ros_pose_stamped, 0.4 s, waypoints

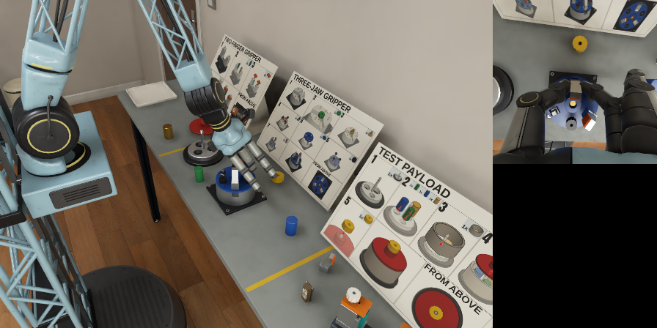R 554 -120 108, 42 0 -91, 10 -99 5, 11, tips 0 -17 175, 30 101 174, 0 17 177, -30 102 174. Camera 154 -910 784, 36 71 -61, 89 -45 0
pose: {position: {x: 0.5537, y: -0.1198, z: 0.1083}, orientation: {x: 0.975, y: 0.052, z: 0.215, w: 0.014}}
gripper: {position: 0.0108}
thumb: {thumb_x: 0.0000, thumb_y: -0.0175, thumb_z: 0.1748}
index: {index_x: 0.0303, index_y: 0.1013, index_z: 0.1744}
middle: {middle_x: 0.0000, middle_y: 0.0167, middle_z: 0.1770}
ring: {ring_x: -0.0303, ring_y: 0.1016, ring_z: 0.1742}

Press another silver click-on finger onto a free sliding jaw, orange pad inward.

pose: {position: {x: 0.5533, y: -0.1196, z: 0.1014}, orientation: {x: 0.975, y: 0.052, z: 0.215, w: 0.014}}
gripper: {position: 0.0000}
thumb: {thumb_x: 0.0000, thumb_y: 0.0086, thumb_z: 0.1618}
index: {index_x: 0.0303, index_y: 0.1074, index_z: 0.1701}
middle: {middle_x: 0.0000, middle_y: -0.0273, middle_z: 0.1490}
ring: {ring_x: -0.0303, ring_y: 0.1075, ring_z: 0.1699}
